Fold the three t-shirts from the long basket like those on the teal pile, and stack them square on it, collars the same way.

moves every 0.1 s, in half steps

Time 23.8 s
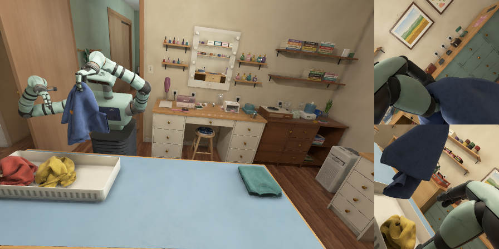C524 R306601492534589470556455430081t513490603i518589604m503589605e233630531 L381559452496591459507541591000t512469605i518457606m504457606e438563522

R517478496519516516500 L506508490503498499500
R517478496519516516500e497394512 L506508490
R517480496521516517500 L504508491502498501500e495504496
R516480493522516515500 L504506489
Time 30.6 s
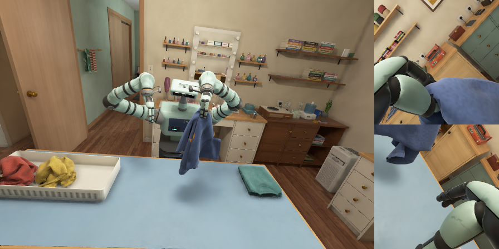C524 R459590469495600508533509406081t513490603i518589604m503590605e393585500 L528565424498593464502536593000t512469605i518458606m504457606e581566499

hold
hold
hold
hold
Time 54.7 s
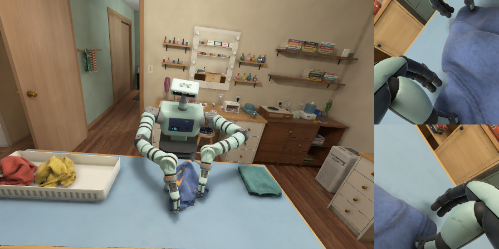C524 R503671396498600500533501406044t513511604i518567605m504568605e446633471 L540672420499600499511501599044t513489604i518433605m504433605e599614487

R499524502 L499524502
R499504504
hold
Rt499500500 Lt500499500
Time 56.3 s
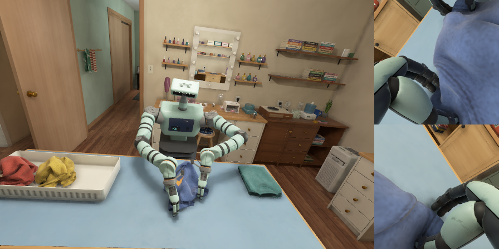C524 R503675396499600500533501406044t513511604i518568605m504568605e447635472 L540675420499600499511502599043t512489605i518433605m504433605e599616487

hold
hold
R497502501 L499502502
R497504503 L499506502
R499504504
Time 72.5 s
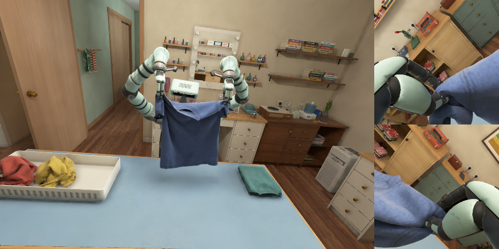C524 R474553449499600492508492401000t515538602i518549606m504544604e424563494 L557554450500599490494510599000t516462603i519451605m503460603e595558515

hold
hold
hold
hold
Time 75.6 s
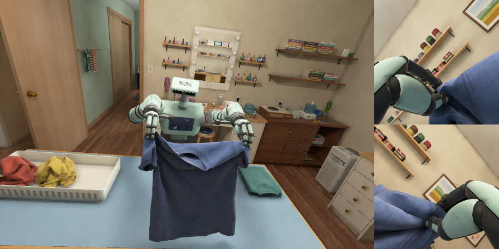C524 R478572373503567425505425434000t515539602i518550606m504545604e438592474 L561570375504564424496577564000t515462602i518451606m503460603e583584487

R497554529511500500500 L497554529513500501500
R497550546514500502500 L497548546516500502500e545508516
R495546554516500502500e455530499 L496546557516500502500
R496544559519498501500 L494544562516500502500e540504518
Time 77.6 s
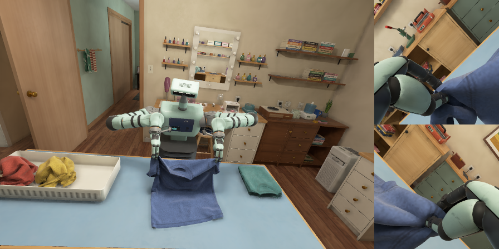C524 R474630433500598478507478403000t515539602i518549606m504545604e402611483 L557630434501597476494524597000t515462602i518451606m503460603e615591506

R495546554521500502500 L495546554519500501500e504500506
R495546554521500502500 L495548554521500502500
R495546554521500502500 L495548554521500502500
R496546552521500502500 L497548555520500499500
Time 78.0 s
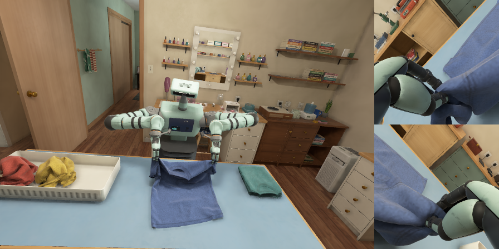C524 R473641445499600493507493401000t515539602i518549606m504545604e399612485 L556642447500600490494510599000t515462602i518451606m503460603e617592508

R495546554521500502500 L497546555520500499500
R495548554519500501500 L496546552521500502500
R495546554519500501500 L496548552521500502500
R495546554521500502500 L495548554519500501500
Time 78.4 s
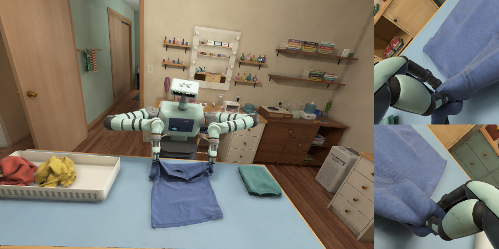C524 R472652457498600507507507401000t515539602i518549606m504545604e397614487 L555653459499600505493495600000t515462602i518451606m503460603e618594508

R498548553521500502500 L497548555519500501500
R498546553519500501500 L498546553519500501500
R497536546517500500500 L497538546516500502500
R497530540514500502500 L496530542514500502500
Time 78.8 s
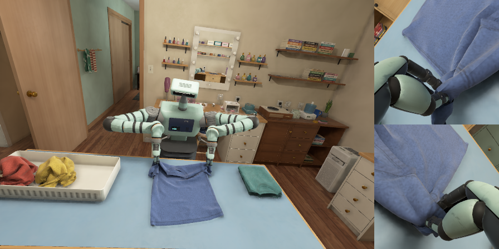C524 R472662469497598521507521402000t515539602i518549606m504545604e395616488 L555663470498598518494482598000t516462602i518451605m503460603e619597508

R498526538513500501500 L497528540513500501500
R498526538513500501500 L497528535513500501500
R498526538513500501500 L497526535513500501500
R497524535511500500500 L497524533511500500500
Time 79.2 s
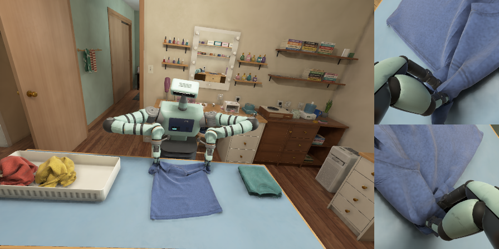C524 R471668477497595530507530405000t515539602i518549606m504545604e395619489 L554670478497596527494473596000t516462602i518451605m503460603e620599507

R497514523506500500500 L498514521506500500500
hold
L501498503502500501500
L501496503
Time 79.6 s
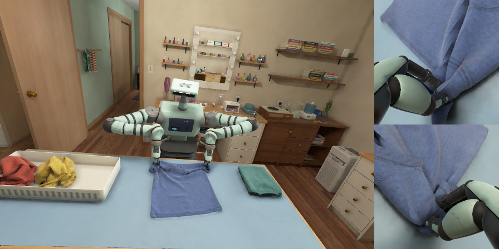C524 R471669479497595531507531405000t515539602i518549606m504545604e395620489 L554671480497596529494470595000t516462602i518451605m503460603e620600507

hold
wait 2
R500498500 L500498500
R501498498
hold
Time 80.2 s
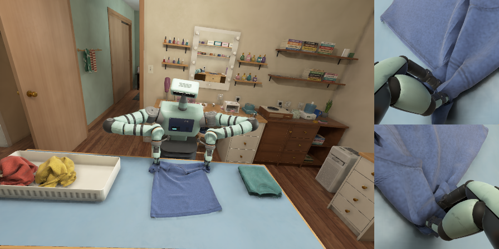C524 R471669478496595531507532405000t515539602i518549606m504545604e395620489 L554671480497596529494471595000t516462602i518451605m503460603e620600507

hold
hold
Rt503528482i498473486m500490495 Lt503471481i498526486m501507496
Rt501514493i498484493m499496498 Lt500485492i498515493m501500499
Rt498496501i499497498m499504500 Lt498503500i499502498m500492501
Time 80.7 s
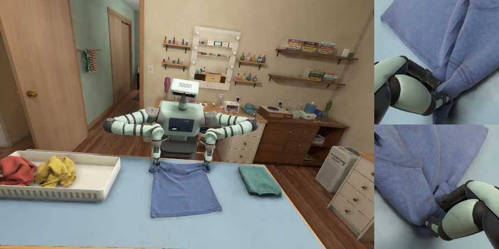C524 R471669478497595531507531405000t515539602i518549606m505545604e395620489 L554671480497596529494471595000t517462603i518451606m505459603e620600507

Rt498489502i500502499m499506501 Lt496510502i500498500m498490502
Rt498487502m500507501 Lt495512503m499489503
Rt499489502 Lt496511502i501499500m499491502
Rt500496501m500501500 Lt499504501m500497501
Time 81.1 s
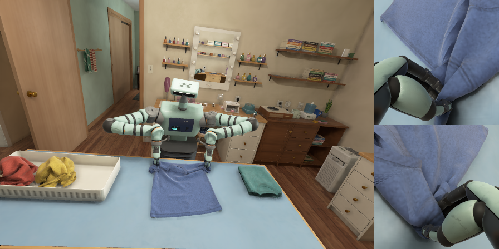C524 R471669478497595531507531405012t512527604i518551605m503552605e395620489 L554671480497596529494470595012t512473605i518449605m503448605e620600507

Rt501500500 Lm500501500
Rt500496500i500505500m500505500 Lt501503499i500495500m500497499
Rt500496500 Lt500504499i500494500
Lm500496500
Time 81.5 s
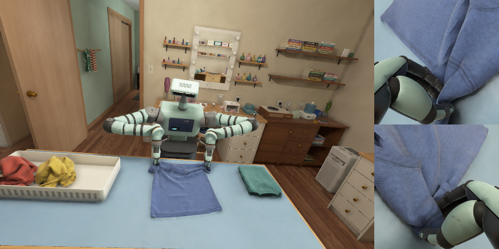C524 R471669478497595531507531405020t512523605i518555605m503556605e395620489 L554671480497596529494470595020t513477604i518445605m503445605e620600507

Ri500502500 Lt500502500i500498500
Rt500496500i500505500m500504500 Lt500505500i500495500m500495500
Rt500494500i500506500m500505500 Lt500506500i500494500m500494500
hold
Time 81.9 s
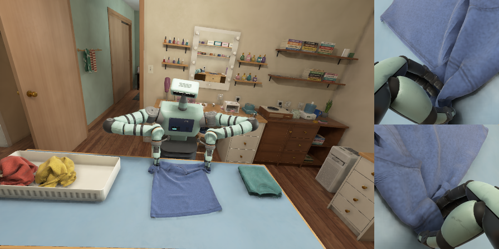C524 R471669478497595531507531405029t512519605i518560605m503560605e395620489 L554671480497596529494470595030t512482604i518439605m503439605e620600507

Li500498500
Rm500501500
hold
Rt500495500i500505500m500505500 Lt500506500i500495500m500495500
Rt500494500i500506500m500506500
hold
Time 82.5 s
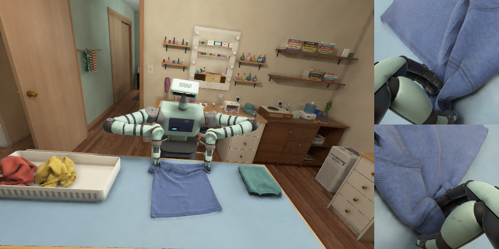C524 R471669478497595531507531405040t512513605i518565605m503565605e395620489 L554671480497596529494470595040t512487604i518435605m503434605e620600507

Li500498500m500498500
hold
hold
R499486502t501499500i500502500m500502500 L501486503498500499500t500502500i500498500m500498500
R499464504497500501500 L500464504496500500500
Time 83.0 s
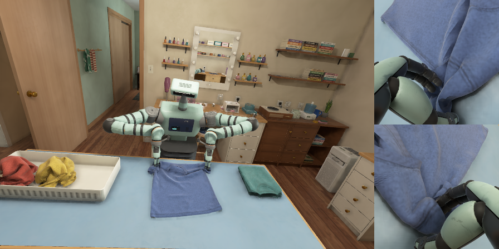C524 R471668478497595531507532405045t512511605i518568605m503568605e395619489 L554670480497596529494471596045t512489604i518432605m503432605e620600507

R499450504496500500500t500497500i500503500m500503500 L500450504496500500500t501503500i500497500m500497500
R499448504496500500500 L500446504496500499500
R499448502496500500500t500497500i500503500m500503500 L501446503496500499500t500503500i500497500m500497500
R497446501496500499500i500502500m500502500e499474504 L502446501496500500500
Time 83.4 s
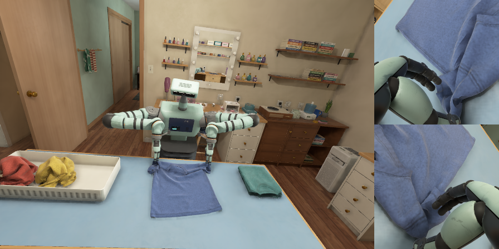C524 R471657478496596528507528404050t513508605i518571605m503571605e394610489 L554659480498597525494474596050t513492604i518429605m503429605e621594511

R499438497496498499500 L501438496496502500500e501470520
R501424492496496500500t500499500 L499424491496506499500
R503414488496494500500 L499412487498508499500
R503414486498492499500 L499412487497508501500
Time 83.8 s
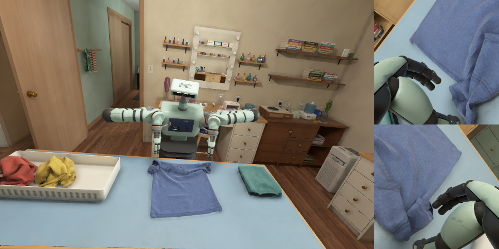C524 R471642476496597524510525404053t513507605i518572605m503572605e394601491 L555643478499597523497477597053t513494604i518428605m503428605e621586516

R503414486498492499500 L499412487496506500500
R502412486496492499500 L499414487496508499500
R501412487496492499500e513472501 L499412487498508499500
R501412487497492501500 L499412487497508501500
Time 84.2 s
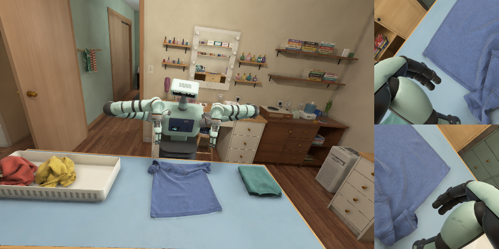C524 R471623472495597522516523404053t513507605i518572605m503572605e396593492 L554624474499598521503479598053t513494604i518428605m503428605e619580519

R503414488497492501500 L499412487496508500500
R503416488496492499500 L499414487496506499500
R503412486496494499500 L500414485496506499500
R503412486496494500500e527470498 L500414485496508500500
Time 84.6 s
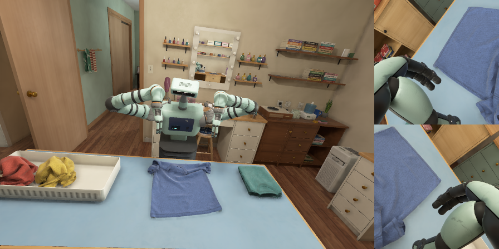C524 R471603469494598520522521405053t513507605i518572605m503572605e400584493 L554605470501598518508482598053t513494604i518428605m503428605e616574519

R503412488496492500500 L501414487497508501500e477484493
R501412487496492499500 L501414487497508501500
R500428494496494499500 L499428493496506500500
R500470500 L499468502
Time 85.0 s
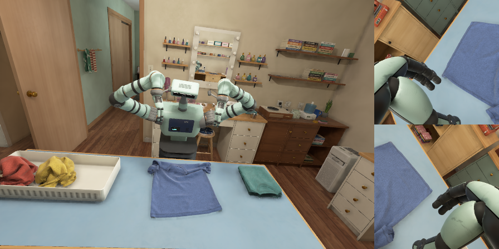C524 R471586466494598518527519406053t513507605i518572605m503572605e405577494 L554587467501599516514484598053t513494604i518428605m503428605e611570518

hold
R500500500
hold
hold
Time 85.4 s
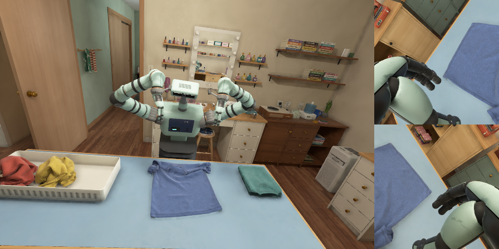C524 R472585466494598517528518406053t513507605i518572605m503572605e406577494 L554587466501599516514484598053t513494604i518428605m503428605e611570518

hold
hold
hold
hold
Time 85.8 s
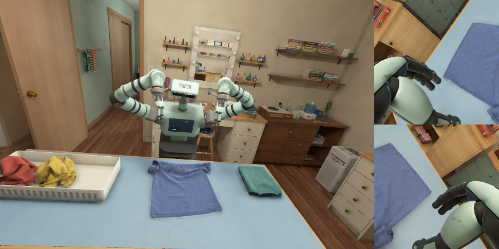C524 R472585466494598517528518406053t513507605i518572605m503572605e406577494 L554587467501599516514484598053t513494604i518428605m503428605e611570518

R503524475497500501500i500499500 L502526479498498499500t500499500i500501500m500501500
R508550449496502500500e509550463 L502552458496494499500t500498500m501500500
R511560440496502499500t500505500i500496500m500498500 L502562447496494500500m500502500
R511562440496502499500t500502500i500498500 L503560445496494500500i500502500m500502500
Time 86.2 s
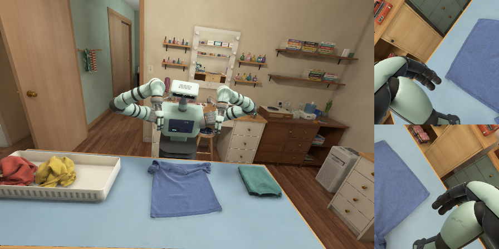C524 R473597454494599515527516405049t513509605i518570605m503571605e407585488 L555598457501599514511486599051t513492604i518429605m503429605e611575514

R510558444494502498500t500505500i500496500m500498500 L503556450496494500500
R508558447494502498500t500509499i500493500m500496500 L503558454494494500500t500499500m500502500
R508558447494502500500t500500499i500501500m500499500e517562468 L504558452494494500500m500501500
R510560444494502500500t500498500i500502500m500499500 L503560450496494500500
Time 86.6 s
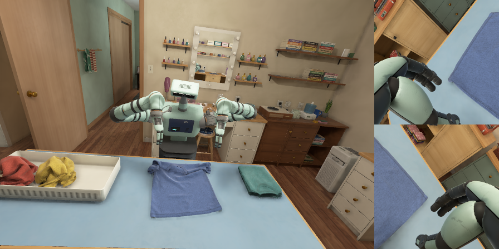C524 R476610441495599512525513404042t513513604i518567605m503569605e409597481 L556612445500599510506490599048t513491604i518430605m503431605e611581508

R511562442494502498500 L502562447496494500500t500495500i500503500m500501500
R511562442496502499500i500499500m500499500 L502562447494494500500t500498500i500502500m500502500
R511560440494502500500i500499500 L503560450494494500500t500494500i500504500m500503500
R511558442494502500500t500501500 L504558452494494500500t500499500i500501500m500502500
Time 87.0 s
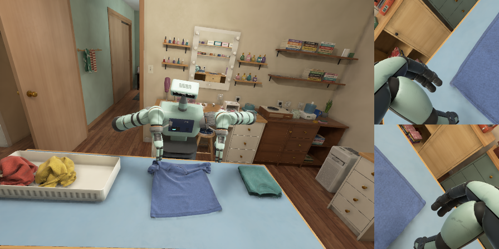C524 R478625427496599509524510403045t513510604i518568605m503568605e414609476 L556626433500600508501492600042t513487604i518433605m503433605e610587502

R510558444494504498500t500505500i500497500m500499500 L502558451493494501500
R510558444494504498500t500502500i500499500m500498500 L503558450495494502500
R510560444494502500500t500506500i500496500m500497500 L504560448496494500500
R510562444494502500500t500499500i500499500m500499500 L502560447494494500500
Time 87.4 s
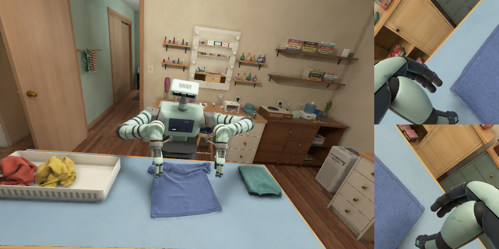C524 R480639414497600507522508403038t513515605i518565605m503566605e420619474 L557640421499600505497495600042t513488604i518433605m503433605e607595496

R511562442494502498500t500499500m500499500 L501560449494494500500t500495500i500503500m500502500
R511560442492502499500t500499500m500499500 L501560449494494500500t500499500i500502500
R512558444492502499500 L501560449494492500500t500494500i500504500m500503500
R512558444 L501560449494492500500t500501500i500501500m500501500
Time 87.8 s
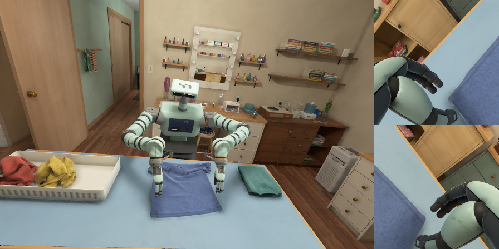C524 R483654400498600504521504402039t513514605i518565605m503565605e428627472 L558655409499600502491498600035t513484604i518436605m503436605e601604489

R511558442494502500500t500505500i500497500m500499500 L501560449494494500500t500501500
R511556446492502499500t500501500i500499500 L502558453493494501500t500502500
R506546470 L500546472
R500536494 L500536494
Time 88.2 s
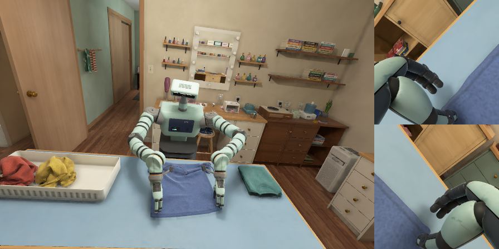C524 R485666390498600501520502402036t513515605i518564605m503564605e437631471 L558667400499600499488501599037t513486604i518436605m503436605e595613485

R499532504 L499530504498500499500
R500532504 L499530504
R499532504 L499532502
R499530504 L499532502e491516496
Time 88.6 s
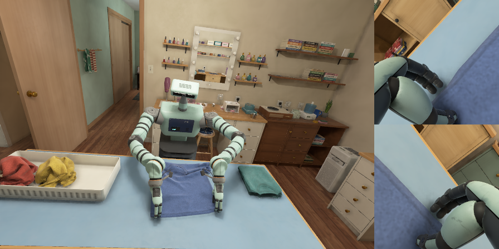C524 R485674391498600501520501402037t513515605i518564605m503564605e437635472 L558675401499600498488501599037t513486604i518436605m503436605e595617485

R499518504 L499518504
hold
hold
hold
Rt500502500i500497500m500497500 Lt500498500i500503500m500503500
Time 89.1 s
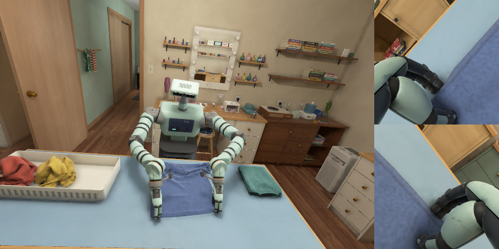C524 R485675391498600501520501402036t513516604i518564605m503564605e437636472 L558676401499600498488501599036t513485604i518436605m503436605e594617484

Rt501506499i500496499 Lt500493499i500504499
Rt502520495i500487497m500493498 Lt502480495i499513497m500507498
Rt503531490i499481495m500490497 Lt503468489i499520494m500510496
Rt503531487i499480493m500489496 Lt504468487i499521493m500512496
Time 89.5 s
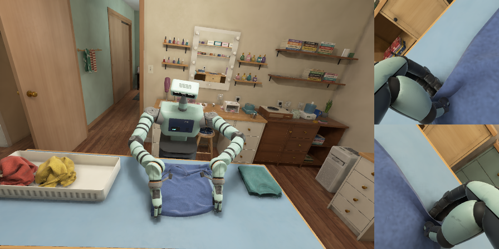C524 R485676391498600501520501402004t514536599i517550602m503555603e437636472 L558677401499600499488501599003t514464599i517451602m503445603e594618484

Rt502520491i500486495m500490497 Lm500510497
Rt501511496i500490497m500495499 Lt501489496i500510497m500505500
Rt500504499i500494499m500499501 Lt501495499i500507499m500502501
Rt499500501i499496500m500500502 Lt500500501i500504500
Rt499499501i500497500m500500501 Lt500500501m500501501
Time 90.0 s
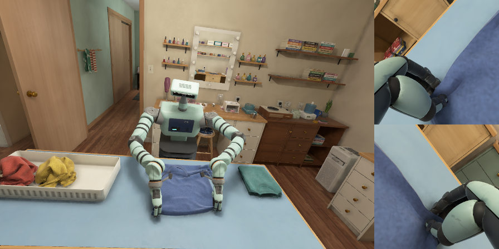C524 R485676391498600500520501402002t514536601i517550604m503551604e437636472 L558676401499600498488502599002t514464601i517450604m503448604e595618484

Rt499495502i500500501m500501501 Lt499505502i500500501m500499500
Rt499494503i500503501m500502501 Lt499506503i500497501m500498501
Rt500501501i500499500m500500501 Lt499499501i500501500m500501500
Rt501508498i500495498m500497499 Lt500492498i500505498m500503499
Ri500494498 Lt501491497i500507498m500504499
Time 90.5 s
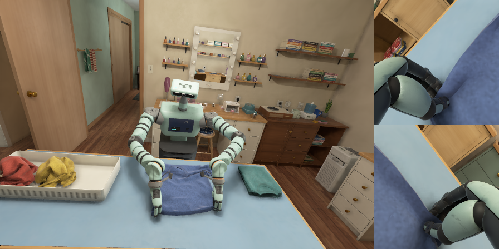C524 R485676391498600500520501402003t514535603i517550604m503551605e437636472 L558676401499600498488502599003t513465602i517450604m503448604e595618484

Rt502516493i500489496m500494498 Lt502483492i499512495m501507498
Rt503525486i499483492m501491496 Lt504473484i499519491m501510496
Rt504529481i499479489m501490495 Lt504470481i499521489m501511495
Rt505530480i499477488m501490495 Lt505470480i500522489
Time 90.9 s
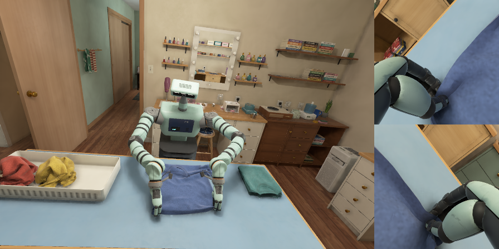C524 R485676391498600500520501402000t513537602i516550604m504547603e437636472 L558676401499600498488502599000t514463602i518451604m504451604e595618484

Lt504469480m500511495
Rt505530480 Li499523488
Rt505530480i499477488m500490496 Li500524488
Lt505469479m500511494
hold
Ri498476488 Li499525487
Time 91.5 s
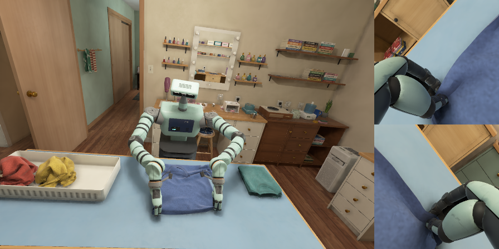C524 R485676391498600500520501402000t513538602i518549604m505547604e437636472 L558676401499600498488502599000t514463602i517450604m502452604e595618484

Rt505531480 Lm502511495
Rm499489495 Lt505468479
Rt505531479
R500494504t505532479i497476487 L499496502
R498478510i497475487 L499480508m501511494
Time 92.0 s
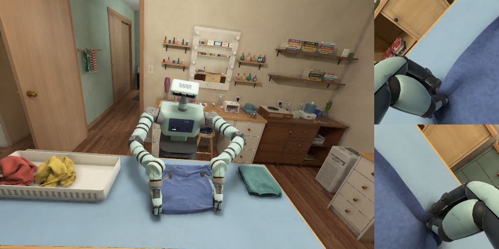C524 R485675391498600500520501402000t513538602i519548605m504546604e437636472 L558676401499600498488502599000t514463602i518451605m503453604e595617484

R496460516m501489494 L497462514
R497452518i497475486m501488494 L496450516t504467478m501511494
R498450521t505532478 L498450516i498526486
R496452520t505532478 L496452516
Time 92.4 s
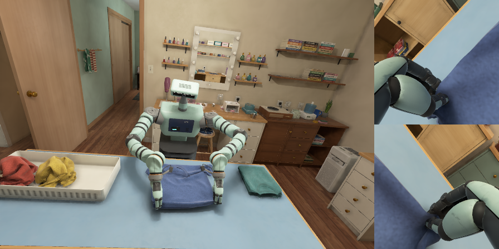C524 R484666394498600500520500402000t514538602i519548605m507547604e433634472 L557667403499600498488502599000t515463602i518450605m504453604e597613486

R495454517 L496452516
R496454516 L496454516
R498456516 L498456514
R499472513 L499472508
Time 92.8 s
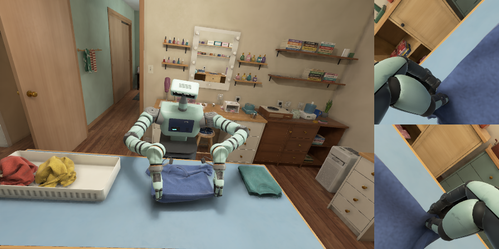C524 R484657397498600500520501402000t514538602i519548605m507547604e430630472 L557658406499600498488502599000t515463603i518450605m504453604e599607487

R500488506 L499488504
hold
R499498502
hold
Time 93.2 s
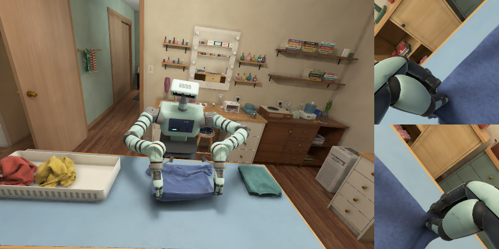C524 R484656398498600501520501402000t514538602i519548605m507547604e430630472 L557657406499600498488502599000t515463603i518450605m504453604e599607487

hold
hold
hold
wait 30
R495470533500502500500 L498472527
